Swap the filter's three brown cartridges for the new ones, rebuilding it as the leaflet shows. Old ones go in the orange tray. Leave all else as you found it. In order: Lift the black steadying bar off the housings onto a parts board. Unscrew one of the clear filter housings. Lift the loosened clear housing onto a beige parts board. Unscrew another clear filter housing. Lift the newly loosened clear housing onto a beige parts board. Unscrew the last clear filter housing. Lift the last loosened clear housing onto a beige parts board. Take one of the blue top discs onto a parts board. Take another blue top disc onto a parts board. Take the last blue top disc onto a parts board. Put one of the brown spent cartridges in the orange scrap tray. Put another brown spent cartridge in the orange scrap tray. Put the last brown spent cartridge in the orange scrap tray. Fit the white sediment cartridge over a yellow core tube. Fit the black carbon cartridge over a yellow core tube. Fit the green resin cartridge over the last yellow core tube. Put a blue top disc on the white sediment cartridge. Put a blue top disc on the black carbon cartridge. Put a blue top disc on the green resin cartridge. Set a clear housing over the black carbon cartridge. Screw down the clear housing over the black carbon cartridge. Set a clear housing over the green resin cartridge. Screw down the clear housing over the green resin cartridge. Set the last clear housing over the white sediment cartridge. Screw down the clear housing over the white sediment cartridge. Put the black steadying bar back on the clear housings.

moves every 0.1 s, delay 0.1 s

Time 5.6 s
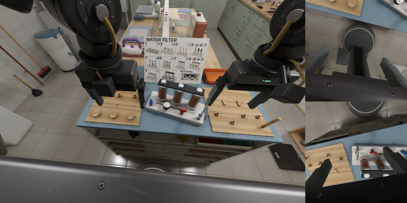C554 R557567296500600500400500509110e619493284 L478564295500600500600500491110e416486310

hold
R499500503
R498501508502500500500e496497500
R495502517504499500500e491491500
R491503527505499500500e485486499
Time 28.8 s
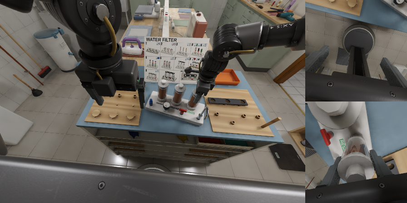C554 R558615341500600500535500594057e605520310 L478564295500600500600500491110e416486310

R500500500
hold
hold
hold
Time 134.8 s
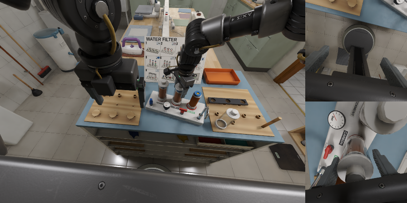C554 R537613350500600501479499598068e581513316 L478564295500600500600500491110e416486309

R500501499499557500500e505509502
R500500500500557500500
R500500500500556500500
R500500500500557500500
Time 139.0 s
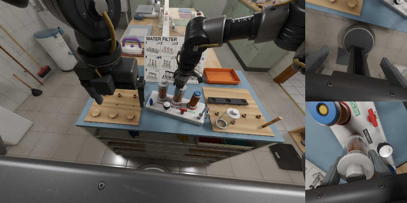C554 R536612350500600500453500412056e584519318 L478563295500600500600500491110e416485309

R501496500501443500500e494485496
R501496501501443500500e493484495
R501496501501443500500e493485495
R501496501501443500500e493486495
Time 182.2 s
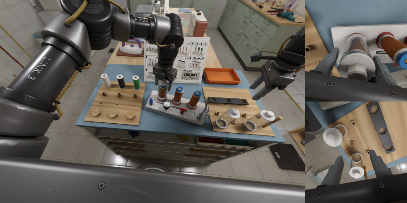C554 R608590326500600500535500594055e637507274 L515612357500600500582500442068e462524330

L500499499500511500500
L500499500500522500500
L500500500500533500500
L500500500500542500500
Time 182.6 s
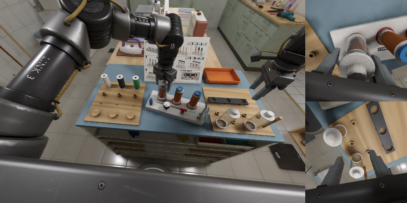C554 R608590326500600500535500594055e637507274 L515611357500600500568500427068e462523329

L500500500500550500500e504486494
L500499500500554500500e505484493
L500500499500555500500e505485493
L500500500500555500500e503491495
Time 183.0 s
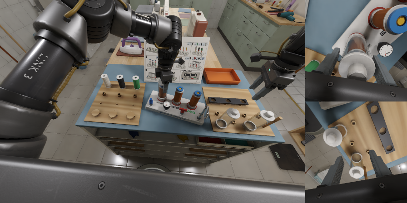C554 R608590326500600500535500594055e637508274 L515612357500600500507500400068e464519327

L500500500500556500500e502495497
L499500500500556500500e500499500
L499499500500556500500e499501501
L499500500500555500500e499499500
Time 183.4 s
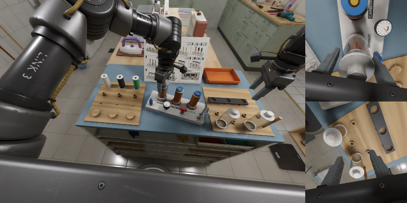C554 R608590326500600500535500594055e637508274 L515612357500600500436500424068e465517326

L500500500500555500500e500499499
L500500500500556500500e500500500
L500500500500556500500e499501501
L500500500500556500500e500499500
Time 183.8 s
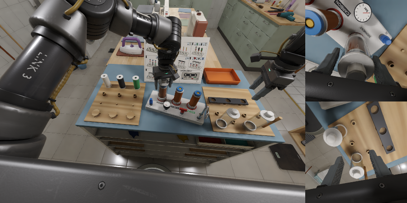C554 R608590326500600500535500594055e637508274 L515612357500600500401500489068e465517326

L500500500500556500500e500499499
L500500499500556500500e499500500
L500499499500556500500e499500500
L499499500500556500500e499500500
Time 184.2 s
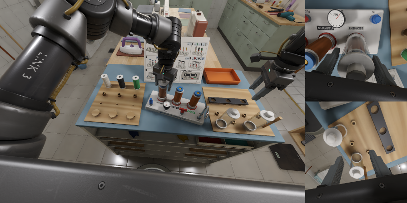C554 R608590326500600500535500594055e637508274 L515612357500600500421500562068e465517326

L499500500500556500500e499501501
L500500500500556500500e500499500
L500500500500556500500e500499499
L500500500500556500500e500500500
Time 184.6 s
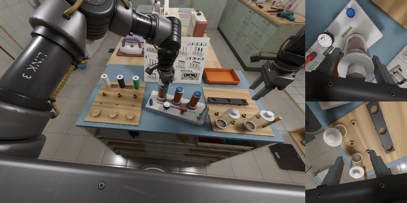C554 R608590326500600500535500594055e637508274 L515612357500600500486500599068e465517326

L500500500500556500500e499501501
L500499500500554500500e500499500
L499500500500550500500e500500499
L500500500500543500500e501499499
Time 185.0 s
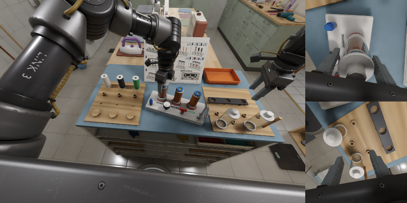C554 R608590326500600500535500594055e637508274 L515612357500600500558500582068e465516326

L500500500500534500500e502498499
L500499500500523500500
L499500500500512500500
hold
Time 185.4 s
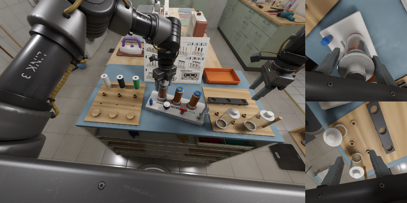C554 R608590326500600500535500594055e637508274 L515612357500600500586500551068e465516326

hold
hold
L500500500500500500460
L500499500500500500460
L500500500500500500460
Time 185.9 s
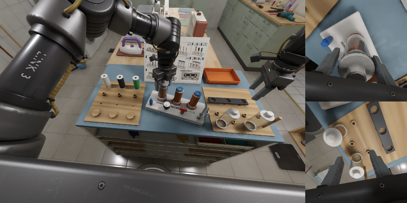C554 R608590326500600500535500594055e637508274 L515612357500600500587500549064e465515325

L500500499500500500490
L500499499500497500490
L500499499500489500490
L500499499500479500500
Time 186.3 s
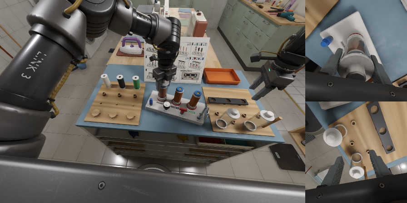C554 R608590326500600500535500594055e637508274 L515612357500600500586500550057e465515325

L500498500500467500500
L500497500500458500500
L500497500500451500500
L500496500500448500500
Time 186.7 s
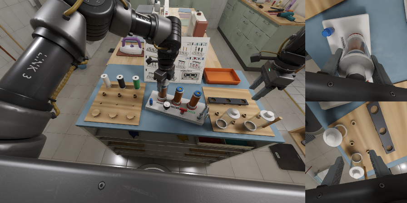C554 R608590326500600500535500594055e637508274 L515612357500600500559500580057e464518327

L500496500500446500500
L501495500500445500500
L501495500500444500500
L501495500500444499500e498503501
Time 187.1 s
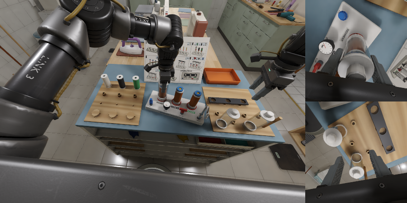C554 R608590326500600500535500594055e637508274 L515612357500600500491500600057e463523329

L501495500500445499500e500497499
L500495501500445500500e500497499
L500495501500445500500e500497500
L500495501500445500500e499498500
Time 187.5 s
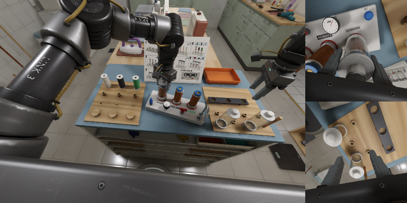C554 R608590326500600500535500594055e637507274 L515611357500600500425500566057e462524330

L500495501500445500500e500497499
L500495501500445500500e500497499
L500495501500445500500e500498499
L499495501500445500500e500497499
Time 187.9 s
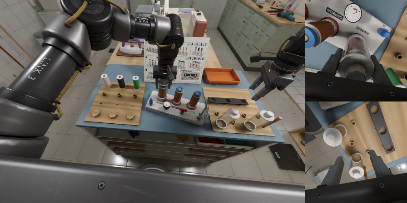C554 R608591326500600500535500594055e637508274 L515612357500600500400500496057e462525330

L499495501500445500500e500495498
L499495501500446500500e500496499
L499495501500450500500e500496499
L498495501500457500500e500496499
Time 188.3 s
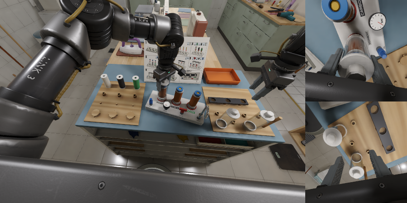C554 R608590326500600500535500594055e637508274 L515611357500600500429500429057e462524330

L498497501500467500500
L500500500501477500500
hold
hold
